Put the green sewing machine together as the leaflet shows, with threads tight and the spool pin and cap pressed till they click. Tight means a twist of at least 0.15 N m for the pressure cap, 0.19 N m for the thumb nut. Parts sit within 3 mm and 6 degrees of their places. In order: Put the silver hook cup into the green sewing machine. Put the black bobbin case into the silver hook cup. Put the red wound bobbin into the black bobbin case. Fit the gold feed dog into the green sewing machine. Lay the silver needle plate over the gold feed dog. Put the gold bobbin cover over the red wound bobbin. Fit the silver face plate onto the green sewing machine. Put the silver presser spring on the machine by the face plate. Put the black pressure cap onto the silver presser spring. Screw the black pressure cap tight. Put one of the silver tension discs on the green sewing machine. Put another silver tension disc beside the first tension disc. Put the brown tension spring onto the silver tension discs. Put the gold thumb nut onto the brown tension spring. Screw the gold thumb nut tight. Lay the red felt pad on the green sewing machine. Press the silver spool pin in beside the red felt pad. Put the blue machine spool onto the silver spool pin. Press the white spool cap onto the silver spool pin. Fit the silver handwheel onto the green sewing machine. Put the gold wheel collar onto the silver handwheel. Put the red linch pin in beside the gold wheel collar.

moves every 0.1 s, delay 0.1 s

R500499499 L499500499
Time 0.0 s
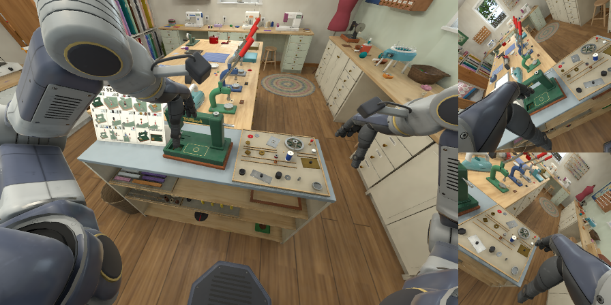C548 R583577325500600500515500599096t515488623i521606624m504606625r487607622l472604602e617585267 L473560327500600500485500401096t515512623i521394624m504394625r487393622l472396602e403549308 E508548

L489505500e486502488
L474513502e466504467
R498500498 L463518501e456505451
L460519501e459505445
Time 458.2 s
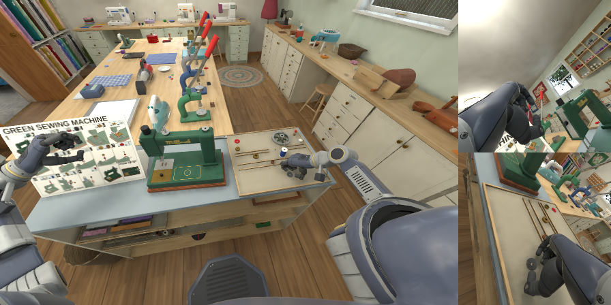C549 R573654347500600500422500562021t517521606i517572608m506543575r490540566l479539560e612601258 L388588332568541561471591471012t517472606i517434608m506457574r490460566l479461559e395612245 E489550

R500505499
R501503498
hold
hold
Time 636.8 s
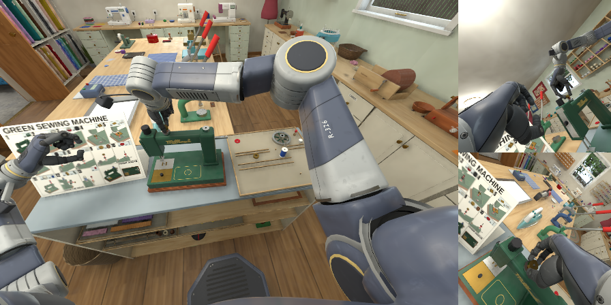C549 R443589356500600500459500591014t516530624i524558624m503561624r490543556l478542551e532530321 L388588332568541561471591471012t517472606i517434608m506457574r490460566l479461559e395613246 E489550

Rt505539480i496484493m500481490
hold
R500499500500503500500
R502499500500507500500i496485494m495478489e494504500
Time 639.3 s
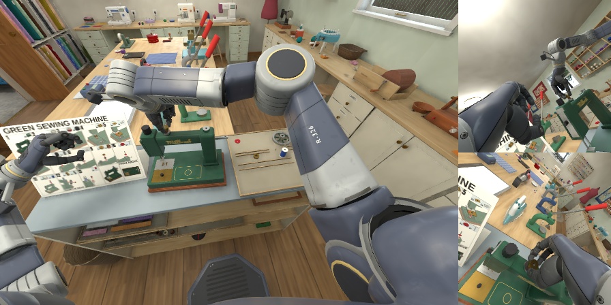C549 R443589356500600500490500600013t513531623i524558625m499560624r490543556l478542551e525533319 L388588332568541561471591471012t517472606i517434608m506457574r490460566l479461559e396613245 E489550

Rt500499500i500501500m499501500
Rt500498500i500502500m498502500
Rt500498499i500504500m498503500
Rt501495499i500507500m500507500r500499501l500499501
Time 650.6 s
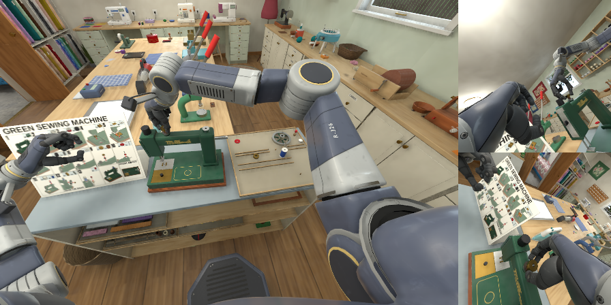C549 R443589356500600500422500563022t515524624i524561626m506562626r490540566l478539559e541540326 L388589332568541561471591471012t517472606i517434608m506457574r490460566l479461559e396613245 E489550

Rt501518496i499493498m500494497r500500499l500500499
Rt503533488i498487494m499487493r500500497l501500497
Rt505542481i497481491m499481490
Rt504539481r500500497
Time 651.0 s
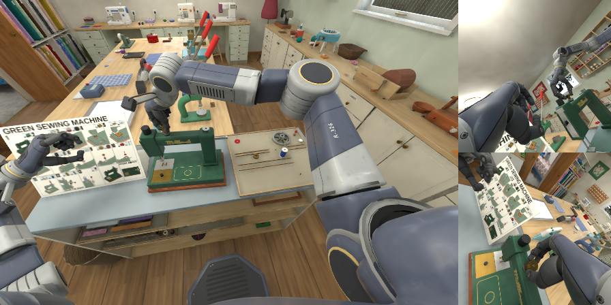C549 R443590356500600500422500563017t515528624i524559625m506561625r490540564l479539557e541540326 L388588332568541561471591471012t517472606i517434608m506457574r490460566l479461559e396613245 E489550

Rt504536484i496483493r500500497l501501498
Rt504539481i496482492m499479489l501501498
Rr500500497l500500498
Rr500501497l500500498
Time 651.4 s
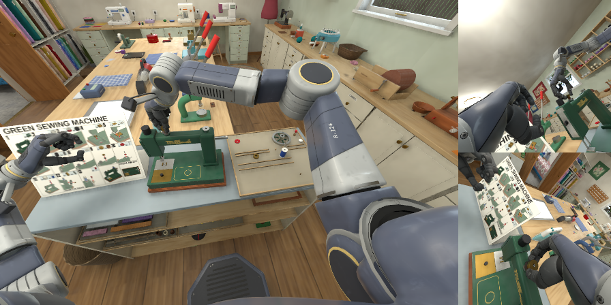C549 R443590356500600500422500563016t517528624i525557624m511561625r490540560l479540555e541540326 L388589332568541561471591471012t517472606i517434608m506457574r490460566l479461559e396613245 E489550

Ri495484493l500500498
Rt502531488i496488495m494482492r500500498
Rt500511497i498496499m498494498r500499501l500500501
Rt500499500i501500500m501500500
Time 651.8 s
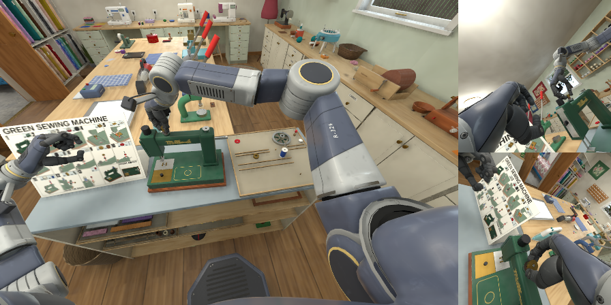C549 R443589356500600500422500563016t516528624i525557625m508562626r490540558l479540553e541540326 L388588332568541561471591471012t517472606i517434608m506457574r490460566l479461559e396613245 E489550

Rt501498500i501502500m503502500
Rt500497499i501503499m502503499
Rt500497499i500504499m501504499
Rt499494499i499511500m499508499r500500502l500500502
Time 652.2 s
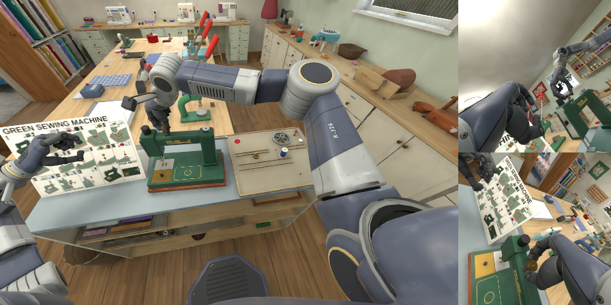C549 R443589356500600500422500563022t517525624i526560624m511564625r490540560l479540554e541540326 L388589332568541561471591471012t517472606i517434608m506457574r490460566l479461559e396613245 E489550

Rt499497500m497506500l500500503
Rt499500501i498507501m496504501r500500502l500500503
Rt499502501m497500501r500500502l500500503
R502499499m498500500r500500502
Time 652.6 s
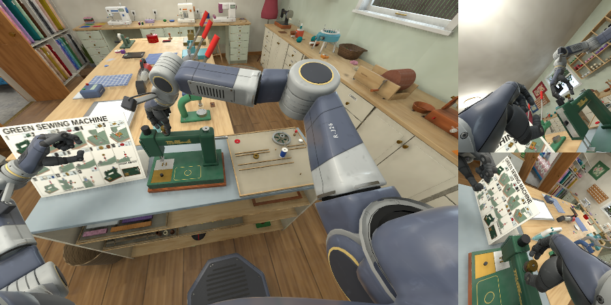C549 R443589356500600500422500563034t516522624i525570625m508571625r490540562l478539557e541540326 L388588332568541561471591471012t517472606i517434608m506457574r490460566l479461559e396613245 E489550

R503498499r500500502
R503497500m499500500r500500502l501500501
Rr500500502
hold
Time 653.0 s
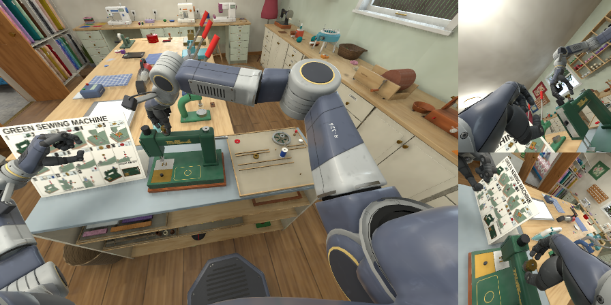C549 R443589356500600500422500563033t515523625i524570625m507571625r490540564l479539559e542540326 L388588332568541561471591471012t517472606i517434608m506457574r490460566l479461559e396613245 E489550

R502499499
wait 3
Rt500505500i500496500m500495500
hold
Rt500505500i500496500m500495500
Rt500502500i500496500m500495500
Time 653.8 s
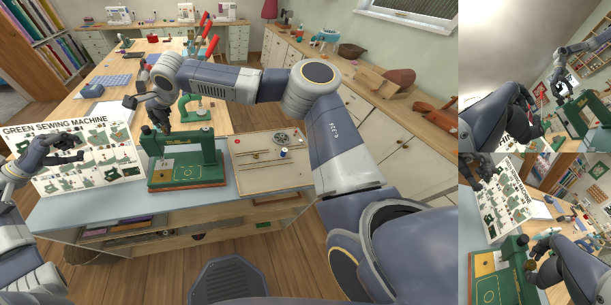C549 R443589356500600500422500563025t515526625i524567625m506566625r490540565l479539559e542540326 L388588332568541561471591471012t517472606i517434608m506457574r490460566l479461559e396613245 E489550

Rt499500500i500496500m500495500
Ri500496500m500494500
Ri500495500m500499499
Rt501508498i499498499m500497498
Rt502522493i498492497m499491495r500501498l500500498
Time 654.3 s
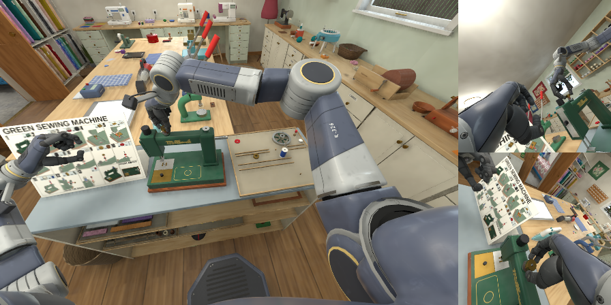C549 R443589356500600500422500563022t515526625i524562626m506562626r490540565l479539559e542540326 L388589332568541561471591471012t517472606i517434608m506457574r490460566l479461559e396613245 E489550

Rt504532488i497488495m499486494r500500497
Ri498487495m499486494l500500497
Ri498486495r500500497
Ri498485495r500500497l501501498
Rt504530488l501501498
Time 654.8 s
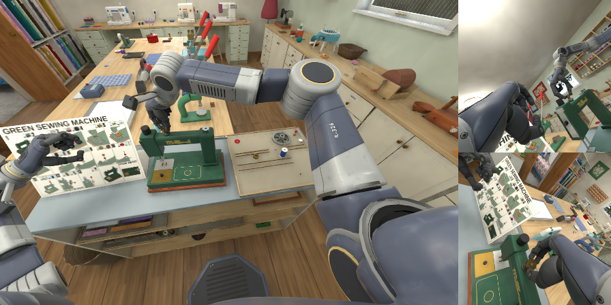C549 R443589356500600500422500563017t515529624i524562625m506560624r490540562l479539556e542540326 L388588332568541561471591471012t517472606i517434608m506457574r490460566l479461559e395613245 E489550

Ri497485494m500487494r500500497l500501498
Rt505534485i497483493m500485493l500500498
Rt505538482i496481492m500484492r500501497l500500498
R501499499500504500500t506539481i497480492m499483492l500501498
R500499499500512500500e493491496
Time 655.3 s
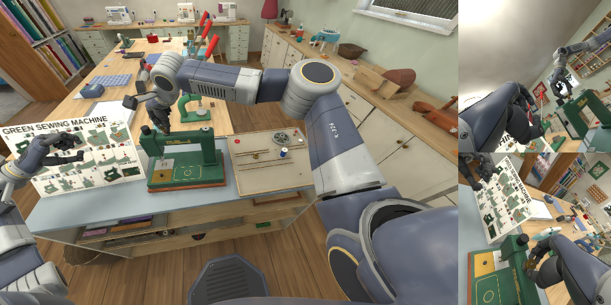C549 R443589357500600500423500564016t515529624i523562625m507560624r490540558l479540553e541540325 L388588332568541561471591471012t517472606i517434608m506457574r490460566l479461559e395613245 E489550

R500498498500517500500r500501499l500501499e490487494
R500498498500518500500e488489494
R500498499500518500500
R500498499500519500500t510538481i494482492r499501499l500500499
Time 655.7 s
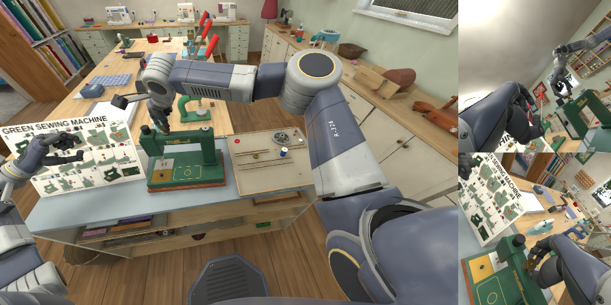C549 R443589356500600500440500580014t510530623i526560625m505559625r490541557l478542552e537534323 L388588332568541561471591471012t517472606i517434608m506457574r490460566l479461559e395612245 E489550

R501498499501515500500
Rt514538481m500483491r499502499
R501498499500502500500
hold
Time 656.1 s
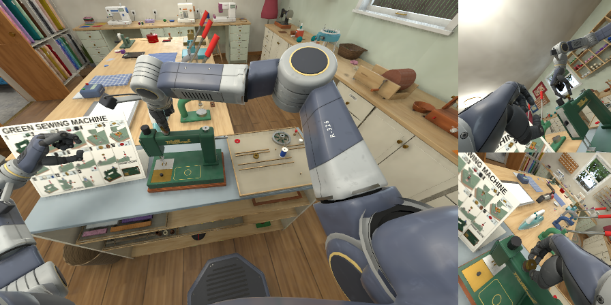C549 R443589356500600500454500589014t508531623i525560625m506560625r490543556l478542551e535533322 L388588332568541561471591471012t517472606i517434608m506457574r490460566l479461559e395612245 E489550

Rt516538482i495481492
Rt509521494i497490497m499491496
Rt500501500i501500500m499500500
Rt500499500i501501500m500501500
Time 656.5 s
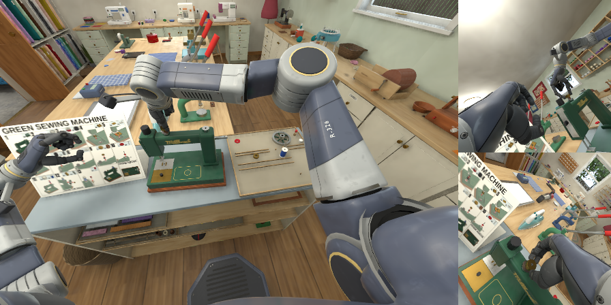C549 R443588356500600500454500589015t508530623i523561625m507560625r489543556l478542551e534533322 L388588332568541561471591471012t517472606i517434608m506457574r490460566l479461559e395612245 E489550

Rt500498500i501503500m500502500
Rt501498499i500504499m500503499
Rt503494500i500508500m500508500r500499502l500499501
Rt505493500m500510500r500499504l501498505
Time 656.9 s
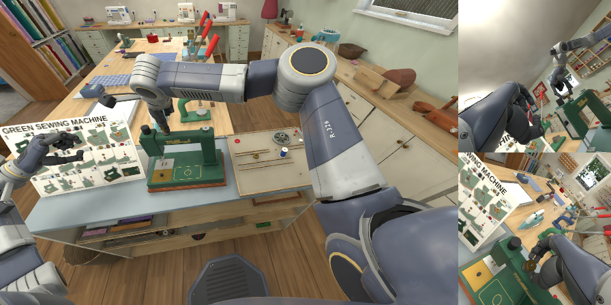C549 R443588356500600500454500589021t508527623i525564625m507563625r489543556l478542551e534533322 L388588332568541561471591471012t517472606i517434608m506457574r490460566l479461559e395612245 E489550

Rt505496501i499505501m500507500r500498507l500499504
Rt504499501m500502500r500499504l501498504
Rl501499504
Rt502501500r500500502l501499504
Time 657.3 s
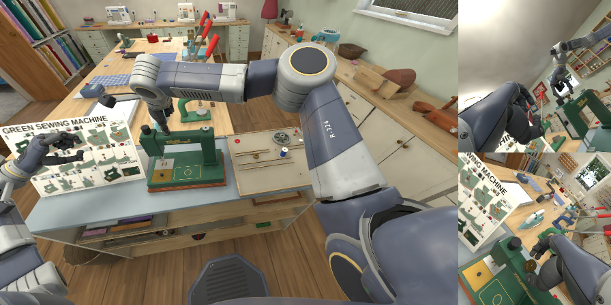C549 R443588356500600500454500589035t513521624i524571625m507572625r490541562l478539556e534533322 L388588332568541561471591471012t517472606i517434608m506457574r490460566l479461559e396612245 E489550

hold
Rr500500502
Rr500500502l500500501
hold
hold
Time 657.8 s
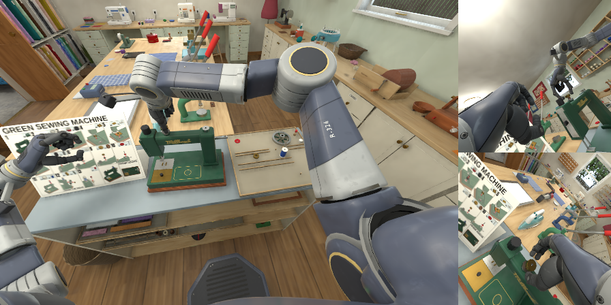C549 R443588356500600500455500589033t515522624i524571625m507571625r490541565l479539559e534533322 L388588332568541561471591471012t517472606i517434608m506457574r490460566l479461559e395612245 E489550

R501500499r500499501
R501501498
hold
hold
hold
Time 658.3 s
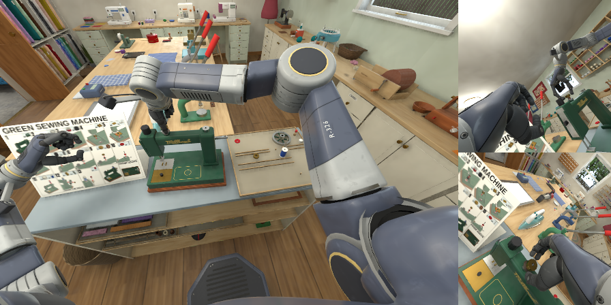C549 R443589356500600500454500589033t515522624i524571625m507571625r490540566l479539560e534533322 L388588332568541561471591471012t517472606i517434608m506457574r490460566l479461559e395612245 E489550

Rt500504500i500495500m500495500
hold
Rt500504500i500495500m500495500
Rt500503500i500495500m500495500
Rt500503500i500495500m500495500
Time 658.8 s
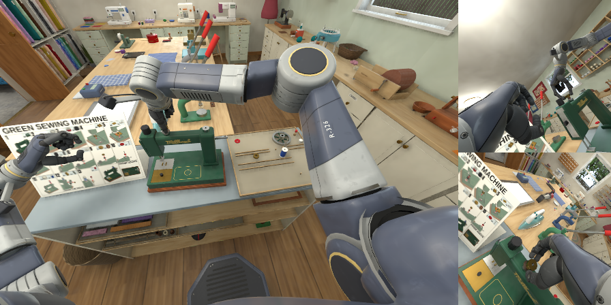C549 R443589356500600500454500589024t515526624i524565626m507565625r490540566l479539560e534533322 L388588332568541561471591471012t517472606i517434608m506457574r490460566l479461559e395612245 E489550

Rt500501500i500494500m500495500
Ri500498500m500499500
Rt501515496i498493497m499493497r500500499l500501499
Rt503531488i497486494m499487493r500500497l501500497
Rt505540481i497481492m499481490
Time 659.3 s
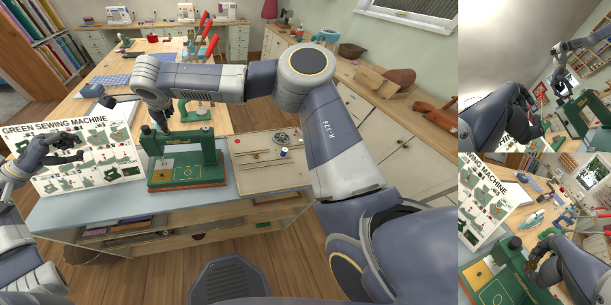C549 R443589356500600500454500589019t515528624i524561625m506562625r490540565l478539559e534533322 L388588332568541561471591471012t517472606i517434608m506457574r490460566l479461559e396612245 E489550

Ri497481492r500500497l501501497
Rt506538482i496480492m498481490r500500497l501501497
hold
Rr500500497l500500498
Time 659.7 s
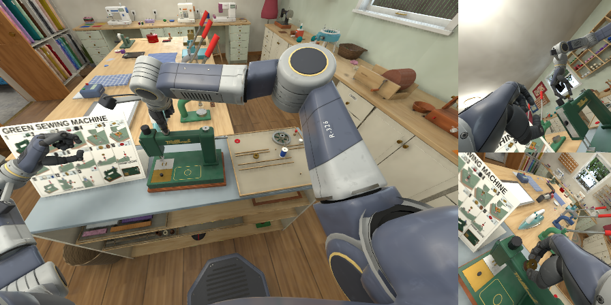C549 R443589356500600500454500589016t513530624i523561625m504561625r490540561l479540555e534533322 L388588332568541561471591471012t517472606i517434608m506457574r490460566l479461559e395612245 E489550

hold
R503498500500504500500m503482491r500501497l500500498
R502498501500510500500
R502499500500514500500
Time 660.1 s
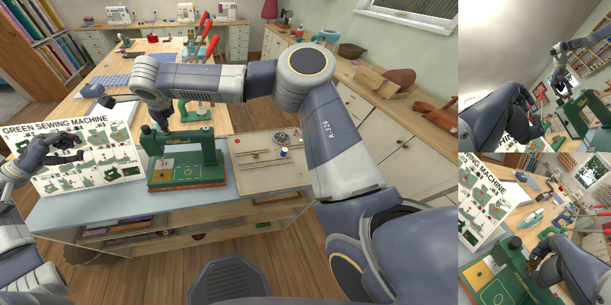C549 R443589356500600500461500592017t514529624i523562625m507560624r490541558l479540553e533533322 L388588332568541561471591471012t517472606i517434608m506457574r490460566l479461559e395612245 E489550

R500499499500515500500t506539481i498479491m498483492r500501498l500501499e485496494
R499499498500515500500
R500498499501516500500
R500498499501512500500i495479491m501486493r500501499l500501499
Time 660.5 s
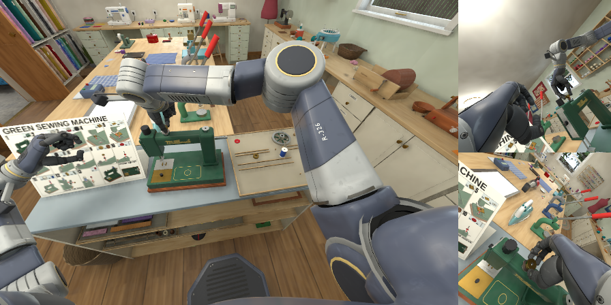C549 R443589356500600500480500598014t512530623i525561625m503558624r490542557l478541552e528532320 L388588332568541561471591471012t517472606i517434608m506457574r490460566l479461559e395612245 E489550

hold
R499498500500501501500t510538481i495478490m502489494r500501499
hold
hold
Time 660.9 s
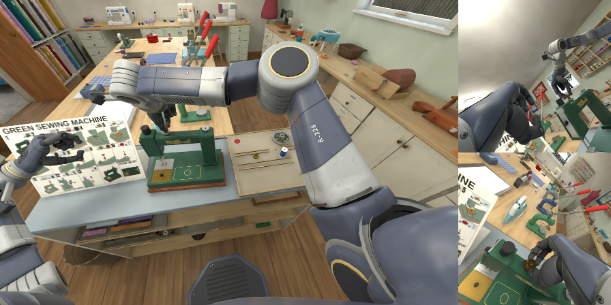C549 R444589357500600500488500599012t511531623i528560625m505556623r490543556l478542551e525532319 L388588332568541561471591471012t517472606i517434608m506457574r490460566l479461559e395612245 E489550

hold
Rt512537482i491479490
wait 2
Rt513538481i489479490m500490495
Ri489478489
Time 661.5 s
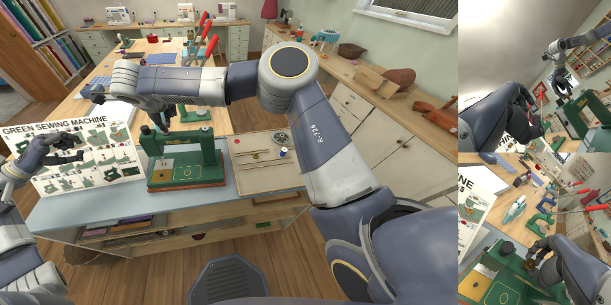C549 R444589357500600500489500599011t511531623i531558624m506556623r490543556l478542551e525532319 L388588332568541561471591471012t517472606i517434608m506457574r490460566l479461559e395612245 E489550

hold
Rt514538481
Ri499477490m499491495
R496498498
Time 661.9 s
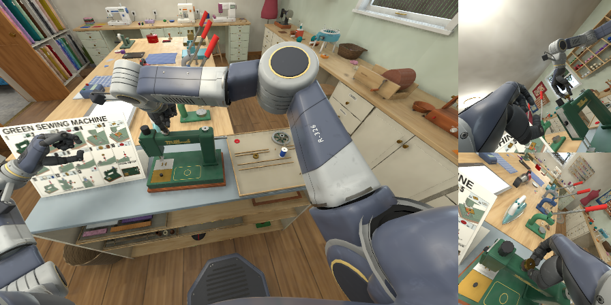C549 R444589357500600500488500599013t512530623i519562625m506555623r490543556l478542551e525532319 L388588332568541561471591471012t517472606i517434608m506457574r490460566l479461559e395612245 E489550

Rt507521493i501487496m500496498
Rt499500500i502499500m501500500
Rt500499500i501501500m501502500
Rt500498500i500503500m501503500
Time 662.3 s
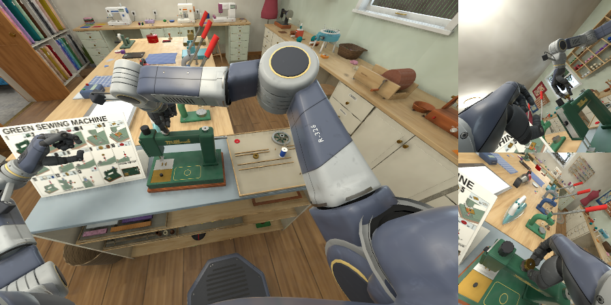C549 R444589357500600500488500599016t511528624i519563625m506556624r490543556l478542551e525532319 L388588332568541561471591471012t517472606i517434608m506457574r490460566l479461559e395612245 E489550

Rt501498499i500504500m501504500
Rt502494500i501508500m500511501r500499502l500499501
Rt504493500i502508500m500515501r500498506l501498505
Rt504495501i502505500m500515501r500498506l500499504
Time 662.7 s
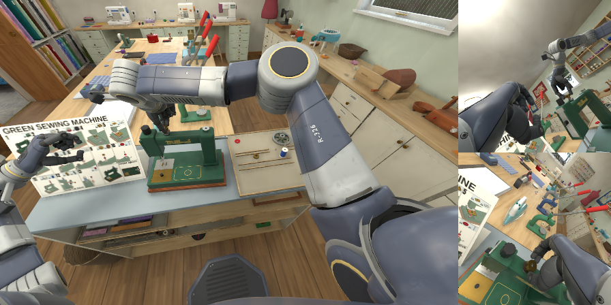C549 R443589356500600500488500599028t512523623i519569625m506564624r490542557l478541551e526532319 L388588332568541561471591471012t517472606i517434608m506457574r490460566l479461559e396612245 E489550

Rt503499501m500506501r500497504l501498504
Ri503500500r500500504l500499504
Rm500497500l501499504
Rt500501500m500498500r500501503
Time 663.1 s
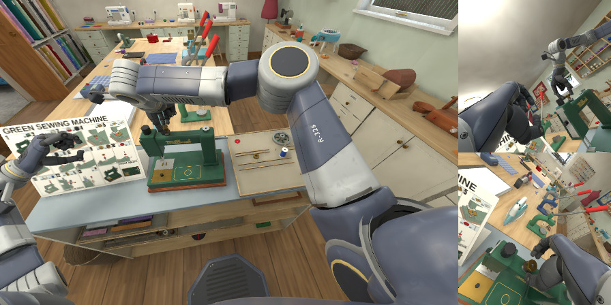C549 R443589356500600500488500599037t515520625i522572625m506574625r490540563l479539557e526532319 L388588332568541561471591471012t517472606i517434608m506457574r490460566l479461559e396613245 E489550

Rr500500502
Rl500500501
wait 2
R502495499
R503490498
R502485499500500499500
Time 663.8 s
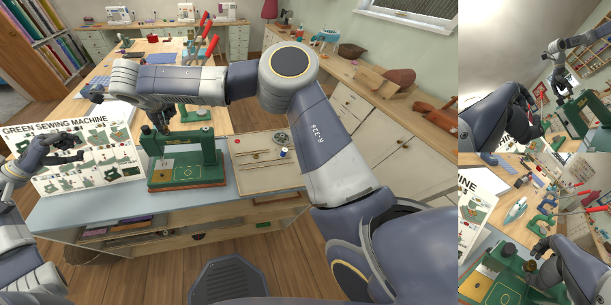C549 R443587356500600500487500599036t515521625i524572625m506572625r490540566l479539560e526531319 L388588332568541561471591471012t517472606i517434608m506457574r490460566l479461559e396613245 E489550

R501483499500498498500
R502487497502494497500e499502500
R502492496503490495500e501503502
R504496496504488493500e501501501
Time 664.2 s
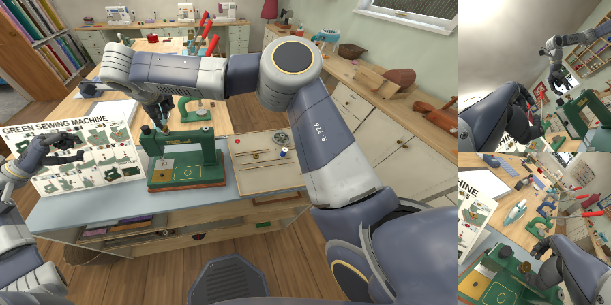C549 R444581356504600502481499598036t515521624i524572625m506572625r490540566l479539560e526530319 L388588332568541561471591471012t517472606i517434608m506457574r490460566l479461559e396612245 E489550

R504497495504487492500e502502502
R504497494504486492500e502506503
R504496495504486492500e502504502
R504497495504486492500e502501501
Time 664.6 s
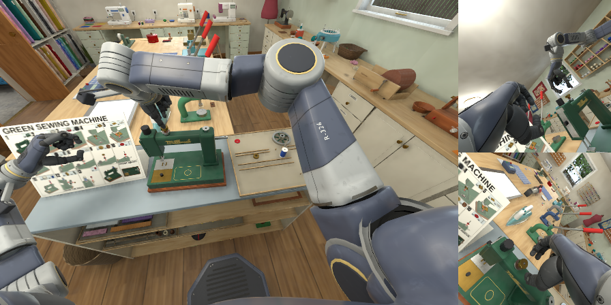C549 R445580355513599509464496593036t515521624i524572625m506572625r490540566l479539560e527531319 L388588332568541561471591471012t517472606i517434608m506457574r490460566l479461559e396613245 E489550

R504497495504487492500e503503503
R504498495504487492500e503507504
R504499495504486492500
R504498494505486492500
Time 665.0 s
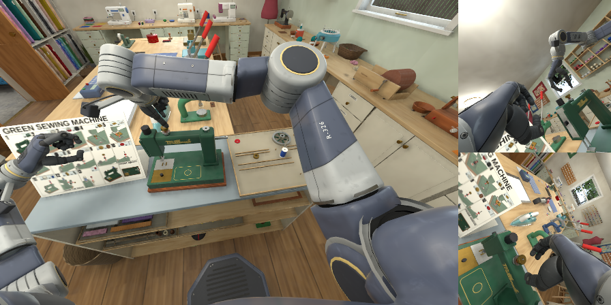C549 R447579353524595520443497582036t515521624i524572625m506572625r490540566l479539560e529532321 L388588332568541561471591471012t517472606i517434608m506457574r490460566l479461559e396613245 E489550

R504498494505487493500
R504500495506487494500e505504503
R503501495507487495500e506509506
R503502495509488496500e508507505
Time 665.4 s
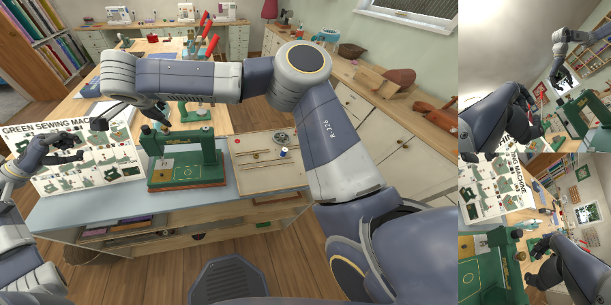C549 R448579352528590533427498568036t515521624i524572625m506572625r490540566l479539560e532533322 L388588332568541561471591471012t517472606i517434608m506457574r490460566l479461559e396612245 E489550

R503502495510488498500e509501503
R502503495511488499500
R502503495511488499500
R502504494511488498500e510506504
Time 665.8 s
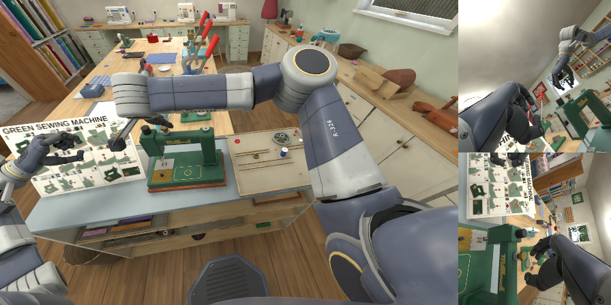C549 R448580351523582552416491553036t515521624i524572625m506572625r490540566l479539560e537534323 L388588332568541561471591471012t517472606i517434608m506457574r490460566l479461559e396613245 E489550

R503504495511488498500e510512506
R502503495511488499500e511510505
R502503495511488499500
R503504495511488498500
